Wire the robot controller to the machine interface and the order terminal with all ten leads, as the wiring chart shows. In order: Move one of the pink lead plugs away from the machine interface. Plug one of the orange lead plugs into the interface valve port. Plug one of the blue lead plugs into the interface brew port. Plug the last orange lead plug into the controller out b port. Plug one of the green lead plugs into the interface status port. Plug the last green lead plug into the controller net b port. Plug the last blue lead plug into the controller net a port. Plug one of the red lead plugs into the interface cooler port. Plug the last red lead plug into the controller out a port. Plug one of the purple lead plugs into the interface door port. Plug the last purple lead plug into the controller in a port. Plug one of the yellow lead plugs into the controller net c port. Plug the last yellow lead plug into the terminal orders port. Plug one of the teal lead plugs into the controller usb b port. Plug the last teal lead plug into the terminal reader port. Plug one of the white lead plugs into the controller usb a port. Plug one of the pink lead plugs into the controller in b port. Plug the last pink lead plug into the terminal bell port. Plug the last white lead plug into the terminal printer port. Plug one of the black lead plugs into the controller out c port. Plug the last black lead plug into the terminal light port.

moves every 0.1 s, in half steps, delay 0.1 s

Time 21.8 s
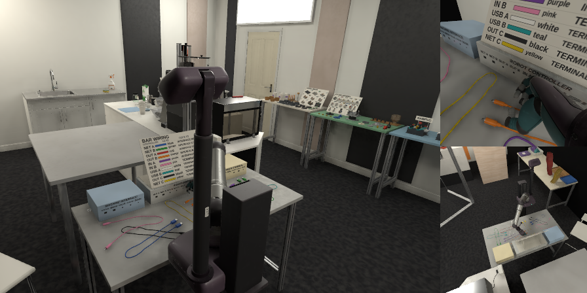C521 R464715619472588463419499559013t517527607i517566608m507543574r490540566l479540559e499617556

hold
R499498497
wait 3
R490502489t500503500i500498500
R481508478500498500500t500503499i500498499r500500499
R468514463500496500500t500501500i500499500r499500500
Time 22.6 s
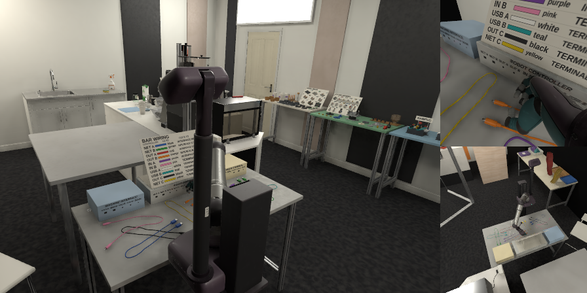C521 R463716619472588463419499559011t517528607i517565608m507543574r490540566l479540559e498616555

R467522458500494500500t500502499i500497499r500500499
R472532465t500499500i500500501r500500501
R485542480t501503499i501497499r500500499
R495540491t500499500i500501500r500500501
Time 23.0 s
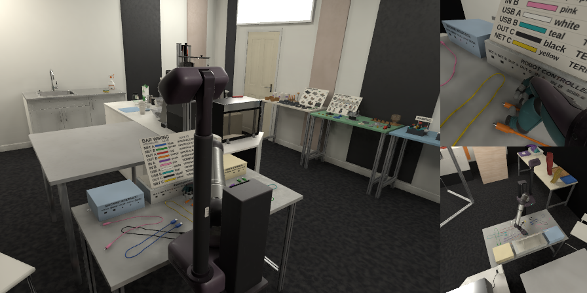C521 R458720612473588462418499557009t517530606i518564608m507543574r490540566l479539559e496617555

R500530496
R501514498t500499501
hold
hold
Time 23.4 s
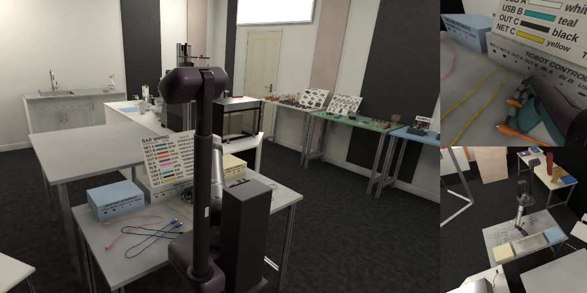C521 R457726612473588462418499557009t518530606i518564607m507543574r490540567l479539559e496619556

hold
Rr500500499
Rt499505500i500495501
Rt500505500
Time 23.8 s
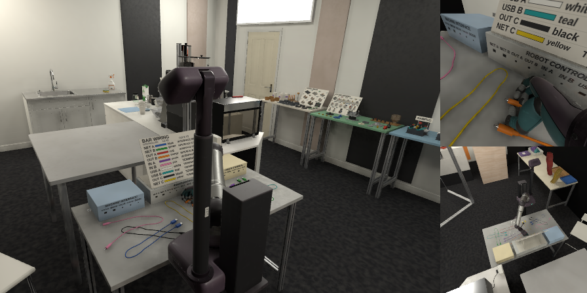C521 R458726612473588462418499557009t518530607i518564607m507543574r490540566l479539559e496619556

hold
Ri501494500
hold
Rt500497499i500499499
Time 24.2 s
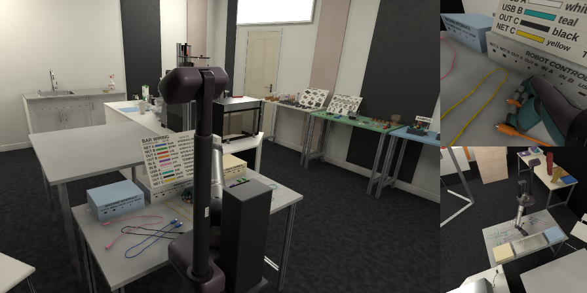C521 R457725612473588462418499557001t518535607i518558609m507543574r490540566l479539559e496619556

Rt500502497i500496497m500500499r500500499l500500499
R501502498t501508495i502493495m500500497r500500497l500500497
R501500498t501508496i501494496
Rt501505499i501496499m500500497r500500497
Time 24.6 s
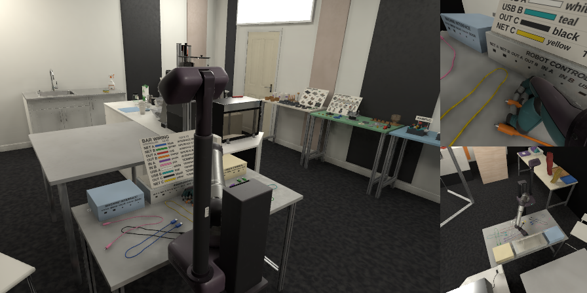C521 R458726612473588462418499557000t518535605i519556607m507543572r490540564l479540558e496620557

Rt500504499m500500497r500500497l501501498
Rm500500497l501501498
Ri500495498m500500497r500500497l501501498
R499496497m500500497r500500497l500500498
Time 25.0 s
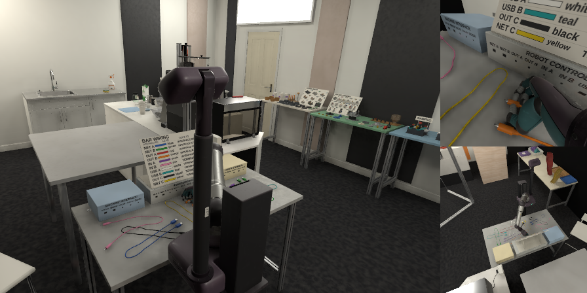C521 R458726612473588462418499557000t518535606i519557608m507543568r490540561l479540555e496619557

R499492497
R500484496m500500497r500501497l500500498
R500476496l500501498
R500470496m500501498
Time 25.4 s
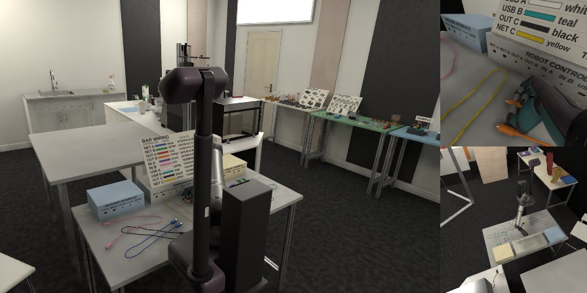C521 R458724612473588462418499557000t518535606i518556608m507543565r490540558l479541553e495618556

R499470497r499501499l500501499
R499474497e503486495
R499480497e503490497
Rm500501499r500502499e503494499
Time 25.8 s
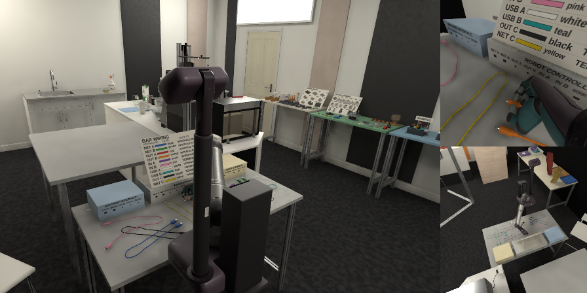C521 R457720611473588462418499557001t518535606i518556608m507544563r490541556l478542551e496615554

hold
hold
hold
hold
R492496490494506504500
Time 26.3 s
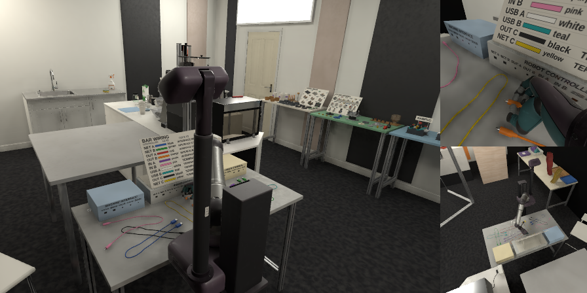C521 R457719611473588462418499557001t518535606i518556608m507545563r490543556l478542551e496614554

R484494477490514507500
R466490460485526513500
R450488446483538517500
R433484436485554517500e512444470
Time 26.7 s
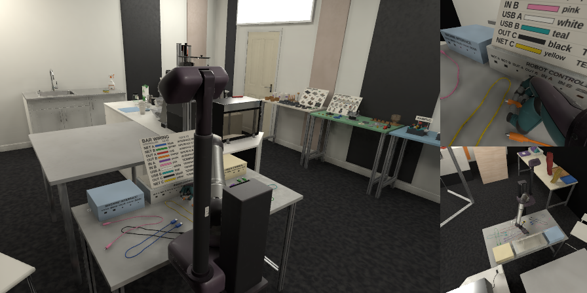C521 R451717606461583459427499568001t518535606i518556608m507545563r490543556l478542551e496610552

R424482432486562516500
R425484434490562511500
R429488439494554508500t501506498i501494497e516460474
R434494443497550505500t501504498i501495497
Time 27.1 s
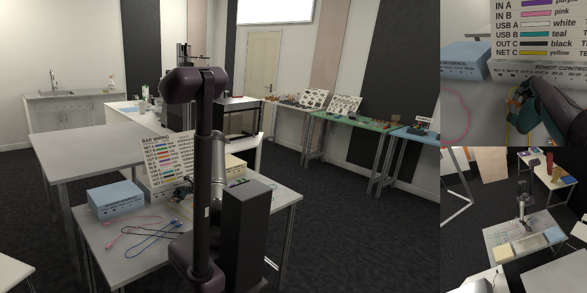C521 R437714595442577473456499590001t518535606i519556608m507545563r490543556l478542551e498600547

R437494446498546504500
R438496449497544503500
R439494452499544502500t501506497i501495497
R439494452499548502500t501507497i501494497
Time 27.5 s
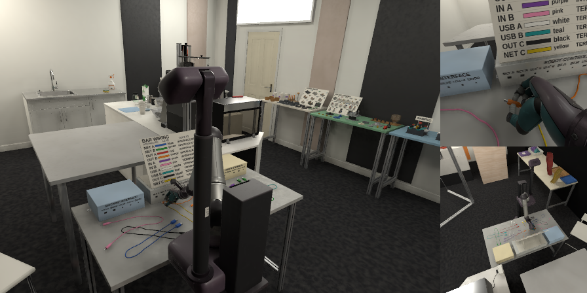C521 R425713586435575488482500598001t518535606i519556608m507545563r490543556l478542551e488595542

R436492448500552500500t501509496i501492496
R433492445501554498500t501510495i502491494
R429492445501556498500t501511494i502490493
R428492447501556498500
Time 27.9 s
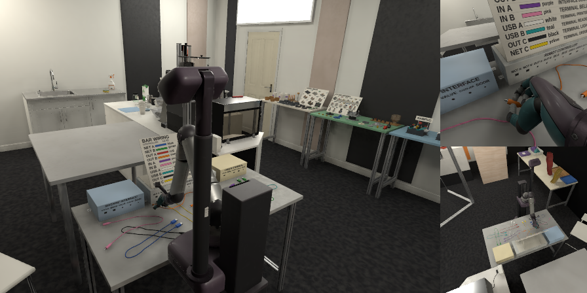C521 R414713578435575509514501599001t518535606i519556607m507545563r490543556l478542551e464592527

R426490450501556498500t501512494i502488494
R427490453501554498500e397510389
R424490454501554498500e423516414
R424492456501554498500e449524454
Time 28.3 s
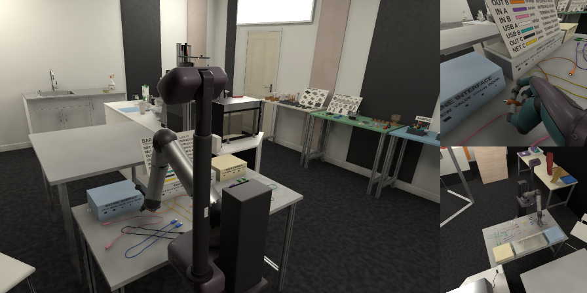C521 R401711570442576530546500589000t517535607i524555608m507545563r490543556l478542551e446592508

R415494456497560497500t503513493i497489493e457538484
R414500462491564491500e455556506
R424510487482556483500t505513492
R443520513474542479500
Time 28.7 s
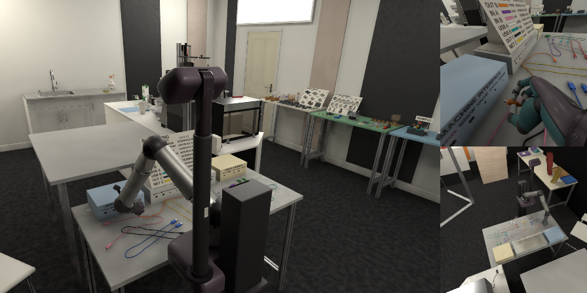C521 R386711564460580545574500567000t517535606i521555608m507545563r490543556l478542551e438601507

R465522528473524481500
R481518522478510485500
R492510512
Rt502509496i499493496
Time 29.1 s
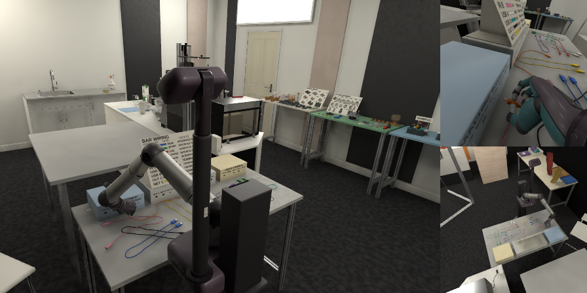C521 R382715567473589537581500559000t518535606i521555608m507545563r490543556l478542551e436609514

Rt502505497i499496497
Rt502506497
hold
Ri500495498
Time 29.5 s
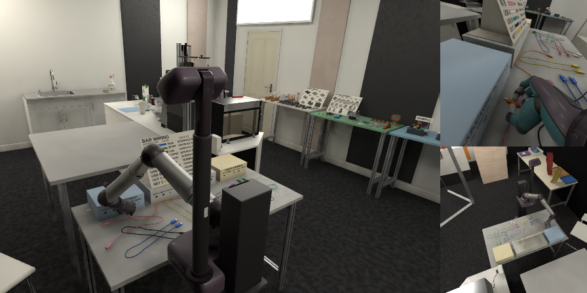C521 R381716568473589536581500559001t519535606i519556608m507545563r490543556l478542551e436609514

hold
hold
R504498500
hold
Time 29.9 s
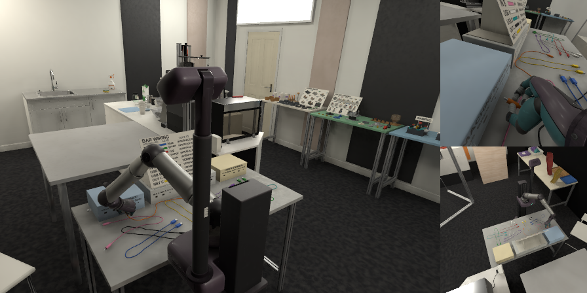C521 R381716568473589537581500559001t520535606i518556608m507545563r490543556l478542551e436609514

hold
hold
R499498502495496496500
R497498505492490494500
R495498506489484490500
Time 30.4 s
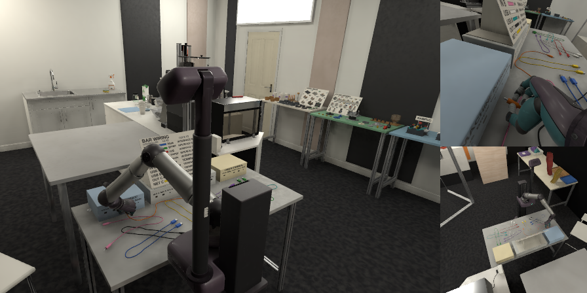C521 R381716568474590535580500560001t520535606i518556608m507545563r490543556l478542551e436609515

R494498508487482490500
R491496509487484490500
R492498512489486490500
R492498512
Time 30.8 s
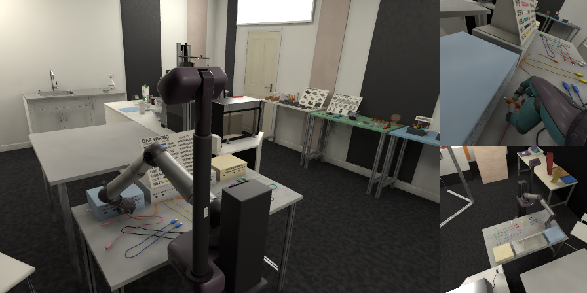C521 R380716569477594526573500568001t520535606i518556608m507545563r490543556l478542551e438610518

R492498512
R492498512
R493498510
Rt500506498i501495497
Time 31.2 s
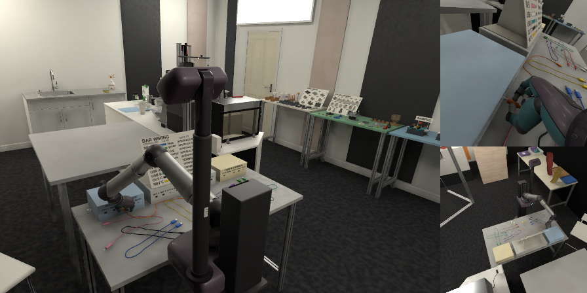C521 R378716571478595523571499570001t520535606i518556608m507545563r490543556l478542551e438612519

R498496504i501494496
Rt500507497i501493496
Rt501508496i502491495
Rt501509495i502490494
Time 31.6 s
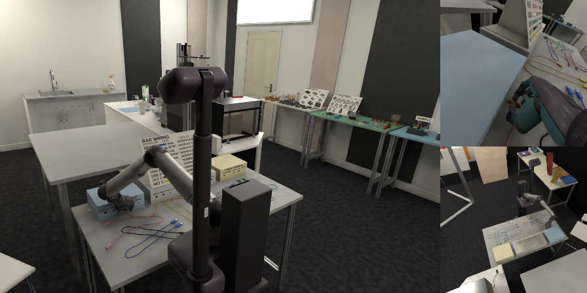C521 R378716572478595523572500570000t519536606i518556608m507545563r490543556l478542551e438612519

R499498502t501513493i503487492m500500501
R498498504500502500500t502520487i504480485r500500501
R495498506500506500500t503523485i506478483
R492498507500508500500t503524484i505477482
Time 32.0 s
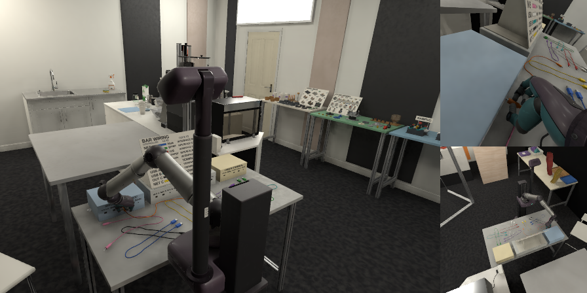C521 R378716572478595523572500569000t518536606i519556608m507545563r490543556l478542551e437613520

R490496507502508501500m500500499r500500499
R490496508i506477482
R489496510
R490496511
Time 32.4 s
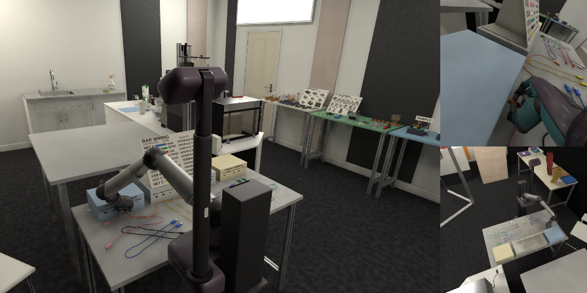C521 R377716572480595524575499566000t517537606i518557608m507545563r490543556l478542551e436615520

hold
hold
hold
hold
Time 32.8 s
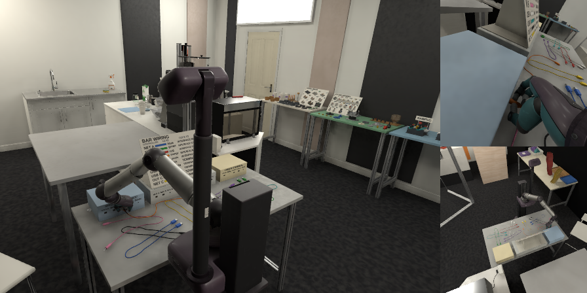C521 R376716573480595525575499566000t517537606i518557608m507545562r490543556l478542551e436616520

R496494505
R498492504500498500500
hold
R497492505
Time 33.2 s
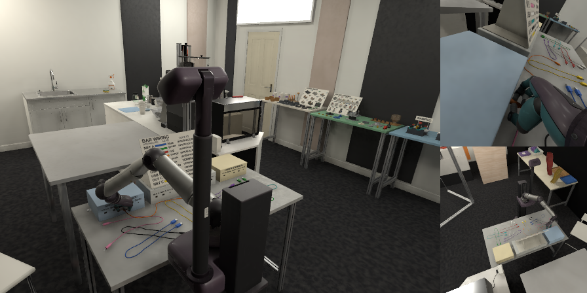C521 R376716573480595524575499566000t517537606i518557609m507545562r490543556l478542551e436615520

R497498507
R496502509501498503500
R495500511
R495498511
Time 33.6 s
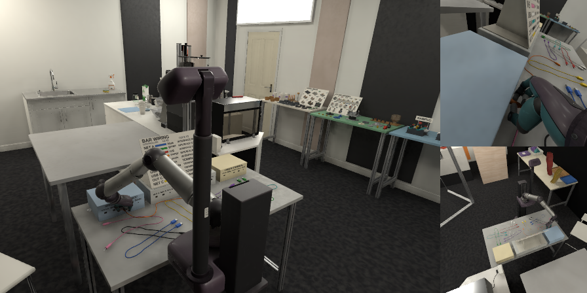C521 R376716573479595524574499567000t517537606i518557608m507545562r490543556l478542551e436616520

hold
hold
R503492499500500500500t503512493i503487492
R514482489t501500500i500499500
R528460473t500498500i500502500
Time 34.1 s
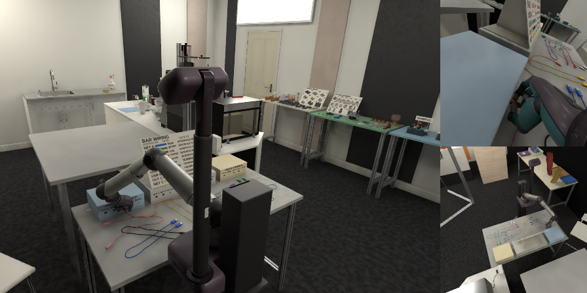C521 R376716573479595524574499567000t517537606i518557609m507545562r490543556l478542551e437614520

R547438460500504500500t499496501i499504500
R572426450502512501500t499494500i499507499m500499503r500499502l500499501e540412470
R593430446502522501500t500496500i499505499m500499506r500497503l500499503
R609446451504538502500i500503499m500500507r500498506l500499503
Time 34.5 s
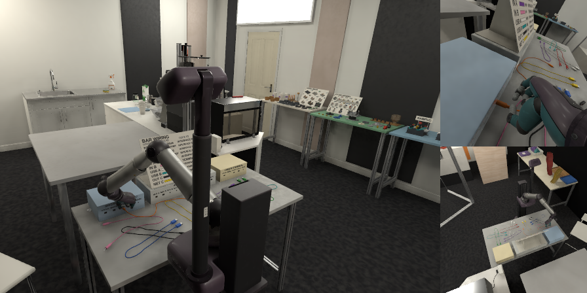C521 R385706567480594526577499564007t517531607i518562608m507545564r490542557l478541552e444600515

R617462457505554503500m499500506r500499504l501498506
R614482469505566503500m499500505r500500503l500500503
R605496474505570503500m500499504r500500502l500500503
R592506478506572501500m500500502r500500502l500500502
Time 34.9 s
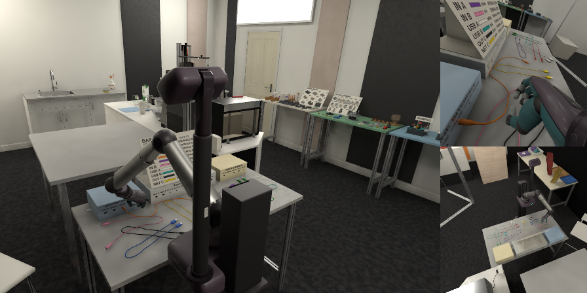C521 R405699560487593534593500536008t517531606i518564608m506544572r490540562l478540557e449592513

R582510481508572502500i500499500m500500502r500500502l500500502
R577516481509572500500r500500502
R578522483507572499500r500500502l501500501
R582532485508572497500r500500502e494522522
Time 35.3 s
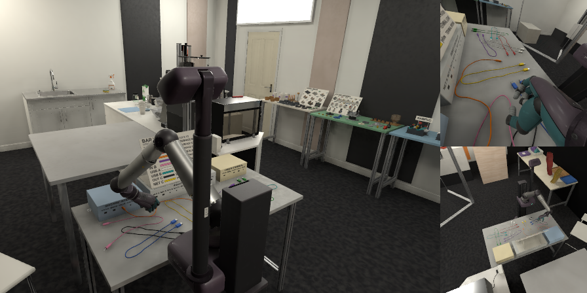C521 R420701557503591541600500493008t517531606i518563608m506544574r490540564l478540559e450594516

R586540487508570497500
R582550489506562496500l500499500
R572556492503552497500e506532545
R553550496503536499500e511532547
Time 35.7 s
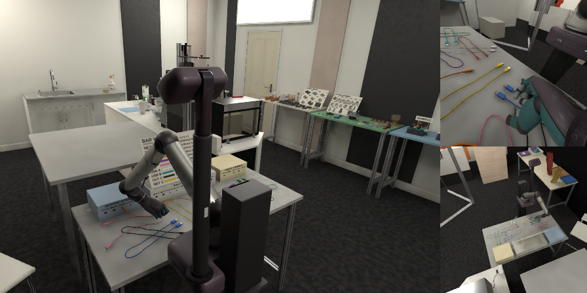C521 R436709555522589540588500453008t517531606i518563608m506544574r490540566l479539559e449598521

R535538496503524499500e511526538
R521522498
hold
hold
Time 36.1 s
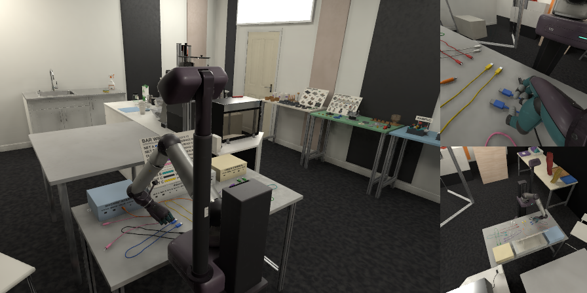C521 R442715554528588538581500441008t517531606i518563608m506544574r490540566l479539559e451602526

hold
R508500510t500497500i499503500
R517504521500502500500
R527508537
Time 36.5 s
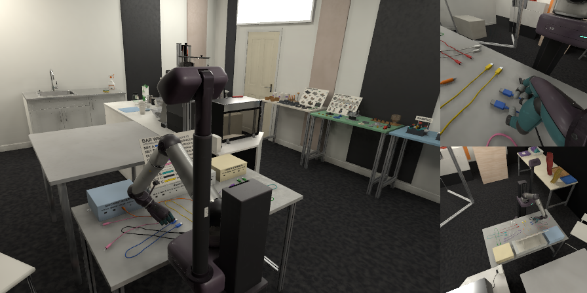C521 R443716556528588538581500441011t517529606i517565608m506544574r490540566l479539559e451602527

R533516542i500501500
R528528535
R518538519
R507536508
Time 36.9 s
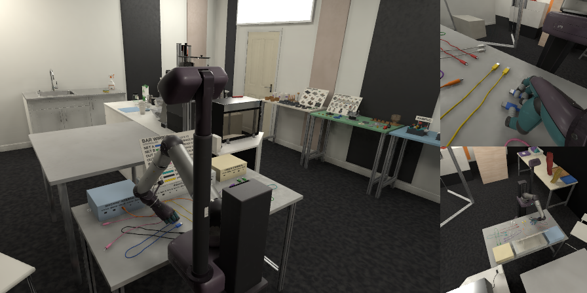C521 R447721562529588538580499440012t517528606i517566608m506544574r490540566l479539559e452605531

R502526501
R500516500
R497512501
R495512502499500502500
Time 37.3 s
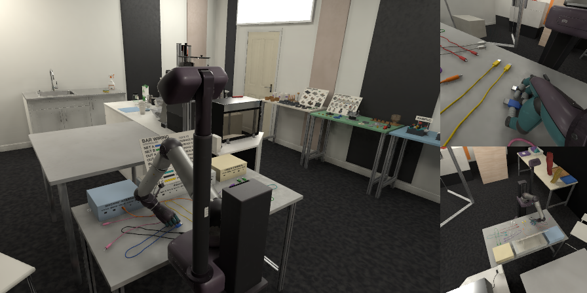C521 R447724562529588538580499440012t517528606i518566607m506544574r490540566l479539559e451608532

R495514502
hold
R500512500
Ri498500501
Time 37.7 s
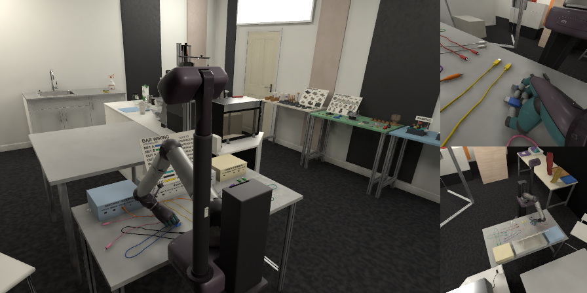C521 R446724563530588537580498440011t517528606i519565607m506544574r490540566l479539559e451609532

Ri498501502
R503510497
Ri497504503
Ri499502500
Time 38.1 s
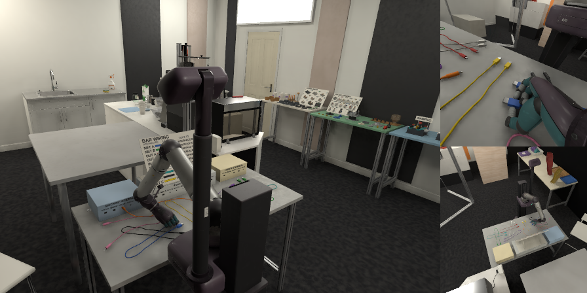C521 R446726563529588537580499440011t517528606i517565608m506544574r490540566l479539559e450610532

hold
Rt500504500i500495500
Rt500505500
R503498499i501495500
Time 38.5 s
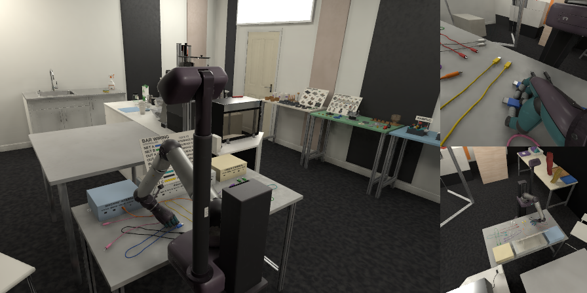C521 R446726563529588537580499440007t517531606i518562608m506544574r490540566l479539559e451610532

R502498501i501495500
Rt500497500i500499499
Rt501502498i501495497m500500499r500500499l500500499
Rt501509495i502490494m500500497r500500497l501500498
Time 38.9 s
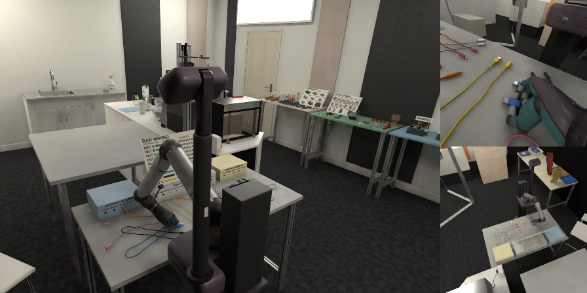C521 R446725563529588537580499440006t518531606i518560608m506544574r490540566l479539559e451610532

Rt501512494i502489494l501500497
Rt500507497i501493497m500500497r500500497
Rt500504498i501495498m500500497r500500497l501501497
Rm500500497r500500497
